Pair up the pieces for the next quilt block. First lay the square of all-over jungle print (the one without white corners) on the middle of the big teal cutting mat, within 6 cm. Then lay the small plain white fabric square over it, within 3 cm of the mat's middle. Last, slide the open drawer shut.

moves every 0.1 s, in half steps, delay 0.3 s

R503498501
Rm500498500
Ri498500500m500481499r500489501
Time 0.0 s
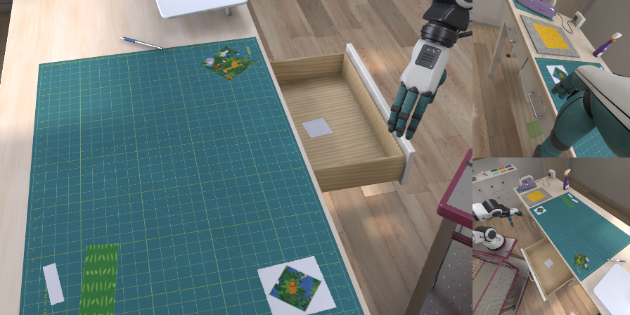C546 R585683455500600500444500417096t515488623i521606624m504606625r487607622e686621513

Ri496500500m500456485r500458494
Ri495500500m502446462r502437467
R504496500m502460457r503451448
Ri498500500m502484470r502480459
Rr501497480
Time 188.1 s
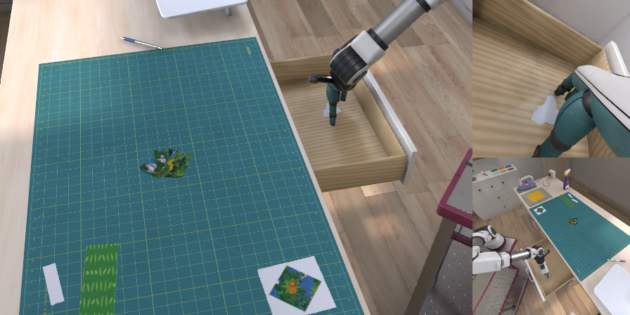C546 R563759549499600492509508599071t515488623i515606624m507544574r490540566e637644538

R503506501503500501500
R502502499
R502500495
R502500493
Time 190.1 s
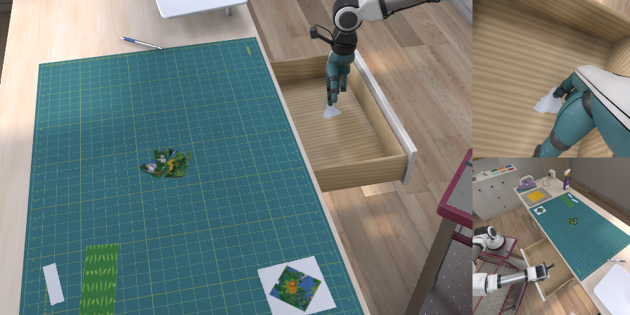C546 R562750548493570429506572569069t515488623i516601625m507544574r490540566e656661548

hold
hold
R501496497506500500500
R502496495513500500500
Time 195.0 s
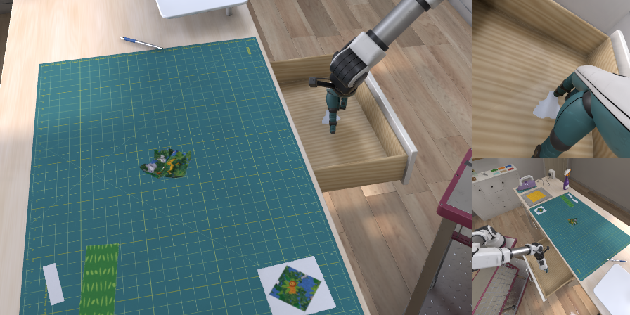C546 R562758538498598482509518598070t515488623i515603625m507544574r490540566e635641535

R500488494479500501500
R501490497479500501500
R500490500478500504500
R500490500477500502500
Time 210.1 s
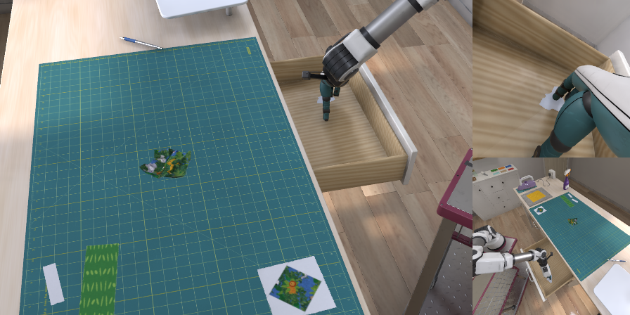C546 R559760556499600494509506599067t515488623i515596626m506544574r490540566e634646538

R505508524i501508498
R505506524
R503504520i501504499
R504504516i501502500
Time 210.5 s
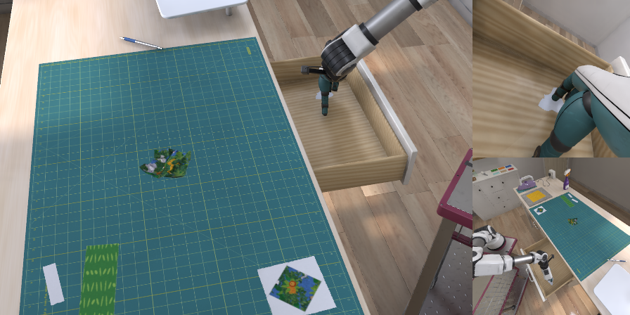C546 R559760562499600494509506599067t515488623i516595626m506544574r490540566e635647539

R504504511i501500500
R505502507i500499500
R504502505i500499500
Ri500499501
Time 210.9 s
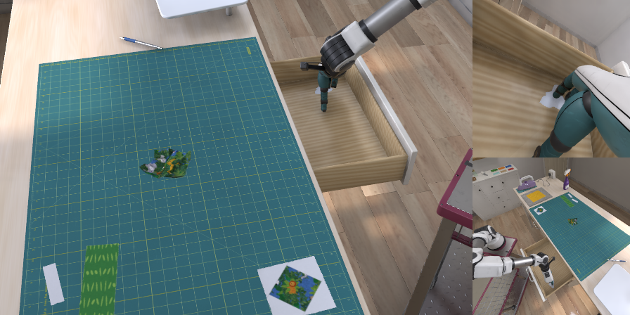C546 R559760566499600494509506599069t515488623i516600625m506544574r490540566e636648540

Ri500498501
hold
Ri500498501
R504504499i500497501
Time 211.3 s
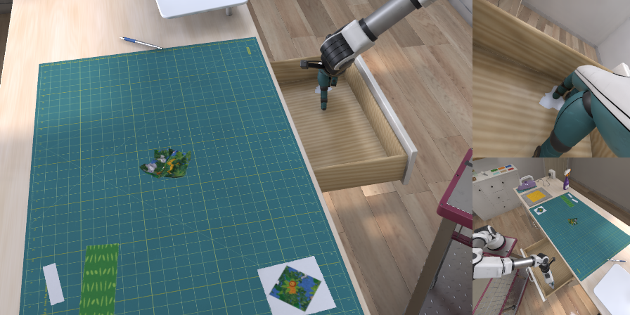C546 R559760567499600494509506599068t515488623i516598625m506544574r490540566e636648540

Ri500499500
Ri500500499
Ri500501499
hold
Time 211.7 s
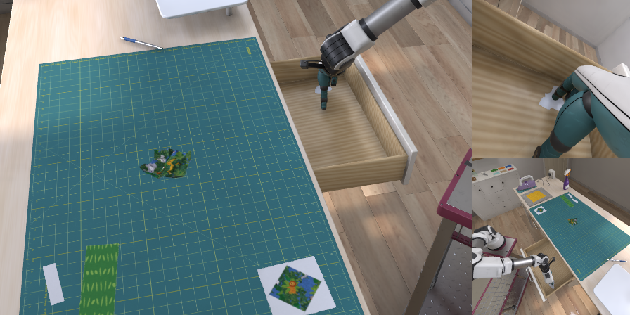C546 R559760567499600494509506599067t515488623i516596626m506544574r490540566e636648540

hold
Ri500499501
Ri500498501
Ri500497501
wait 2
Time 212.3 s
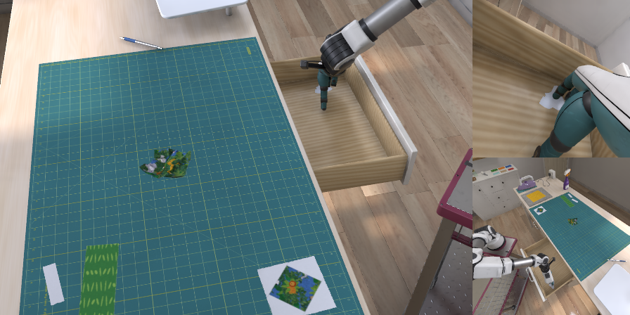C546 R559760567499600494509506599068t515488623i515598625m506544574r490540566e636648540

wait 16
Ri500498500
hold
Ri500498501
Ri500496501
Ri500497501
Ri500499500
hold
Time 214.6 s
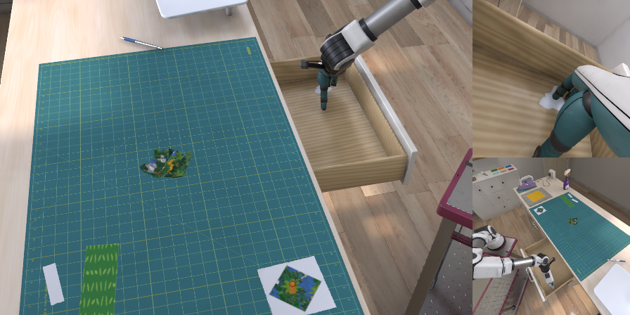C546 R559760567499600494509506599068t515488623i515597626m506544574r490540566e636648540

Ri501500500
Ri500499500
hold
Ri500499500
hold
hold
Ri500498501
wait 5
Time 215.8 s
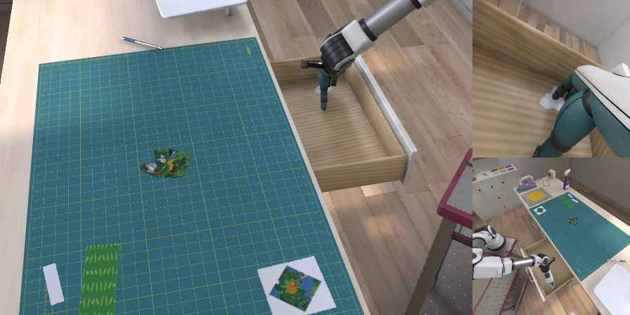C546 R559760567499600494509506599068t515488623i515597626m506544574r490540566e636648540

Ri500499500
hold
Ri501500500
Ri500499500
hold
Ri501500500
Ri500499500
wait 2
Ri500498501
hold
Ri500497501
Ri500497501
hold
Ri500498500
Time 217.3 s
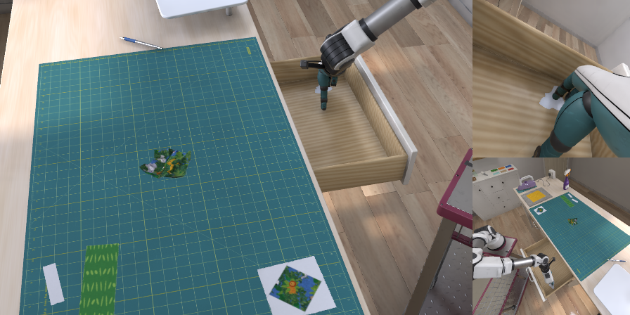C546 R559760567499600494509506599067t515488623i515597626m506544574r490540566e636648540

Ri500499500
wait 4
Ri500499500
hold
hold
Ri500499500
hold
hold
hold
Ri500498501
Ri500497501
hold
Ri500496501
R504500499
R504496499
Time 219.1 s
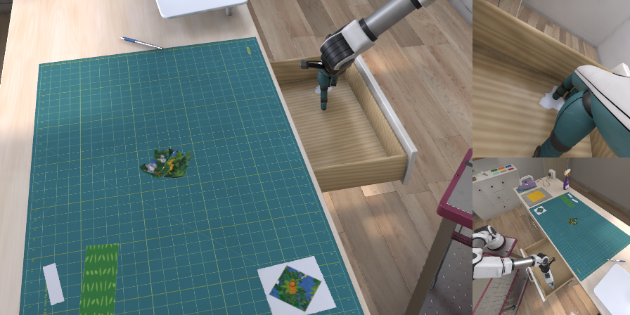C546 R559760567499600494509506599068t515488623i515597626m506544574r490540566e636648540

R504494499i500498500
R502492499498502501500i501499500
R500492500498508501500i500503500
R496492500500514500500i500510498
R491490499500522500500i499509497
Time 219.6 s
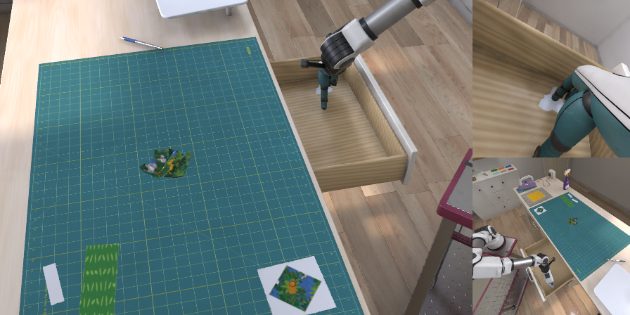C546 R559759567499600493509507599066t515488623i515594626m506544574r490540566e636648540

R489490498500528500500i500506498
R489490498500532500500i500503499
R487490499500536500500
R485492499500538500500i500503499
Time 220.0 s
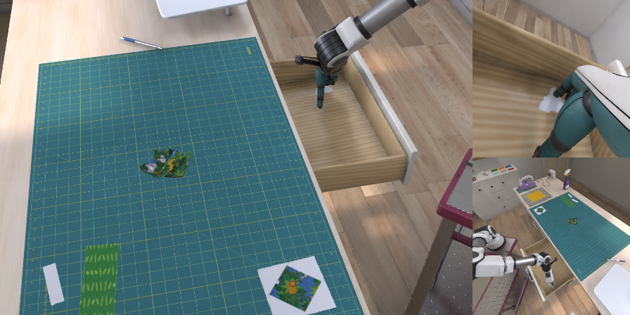C546 R557758566498600493522507597070t515488623i515602625m506544574r490540566e634648539

R486494497500536500500
R489494498500536500500
R489494500500536500500
R487494500500538500500
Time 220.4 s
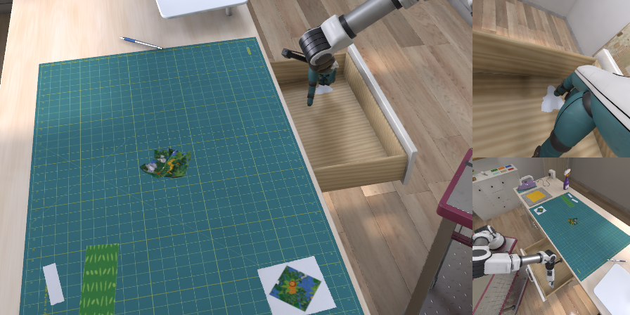C546 R554757566496600494547507588071t515488623i515605624m506544574r490540566e627651539

R489496500500538500500
R491498499500536500500
R493498503500536500500
R493498503498536501500
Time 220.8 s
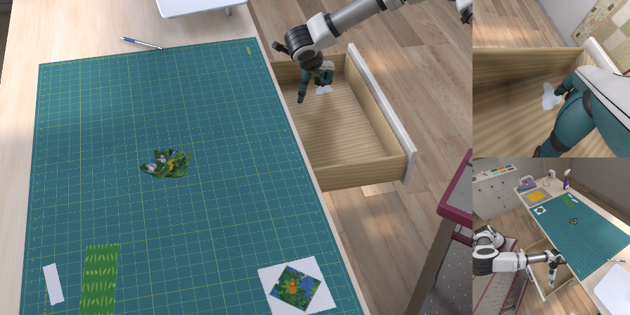C546 R551756566494600495569507572072t515488623i515605624m506544574r490540566e620654538

R493502505498538501500
R494502507500536500500
R496502508500536500500
R499504509500534500500
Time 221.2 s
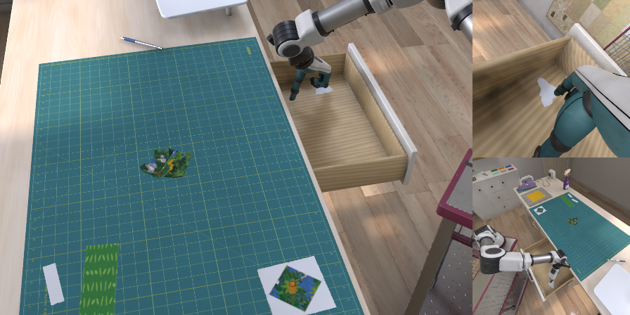C546 R549757566493600496586508551072t515488623i515605624m506544574r490540566e614658538

R499506509500532500500
R499506509500526500500
R501504508500518500500
R501500504500510500500
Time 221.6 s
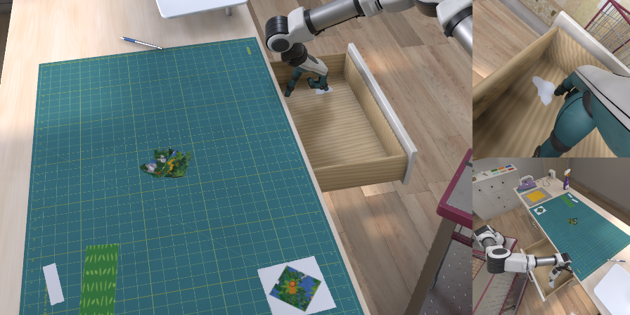C546 R548758568493600498596508527072t515488623i515605624m506544574r490540566e610663538

R502500499
hold
hold
hold
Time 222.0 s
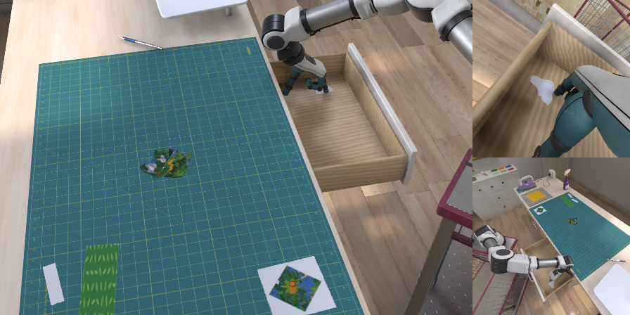C546 R547759569493600499599507515072t515488623i515605624m506544574r490540566e608667538

R503500501
R503502501499500503500
R504504499
R504504499
R503506501
R501506504
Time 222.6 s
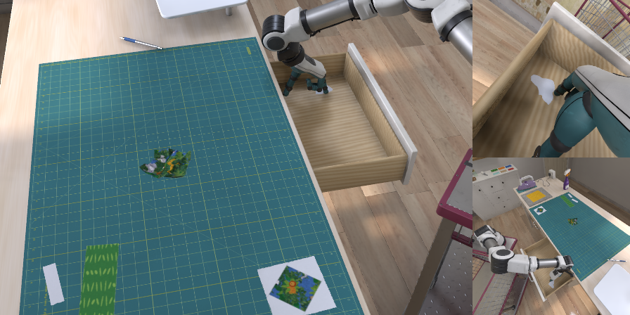C546 R547760569492600499599508515072t515488623i515605624m506544574r490540566e608667538

R502506506
R501506508
R502504510
R500504513
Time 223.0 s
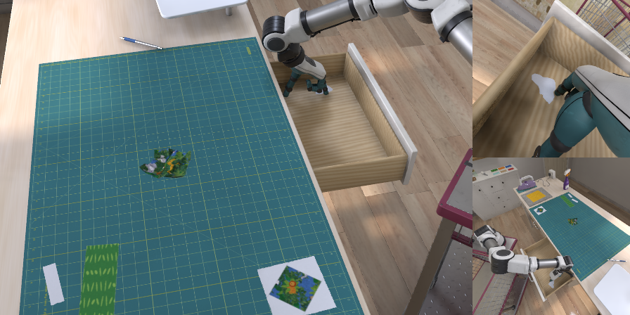C546 R547761569492600499599508515072t515488623i515606623m506544574r490540566e608668539

R499504515i503498501
R499504515
R502504510i504496502
R502504510
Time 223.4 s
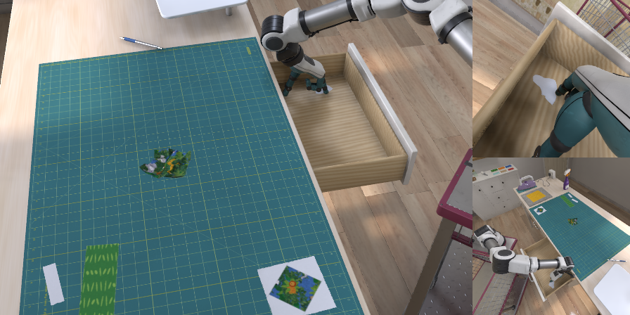C546 R547761571493600499599507515073t515488623i513607623m506544574r490540566e607669538

Ri504495503
R502504506i504494503
hold
hold
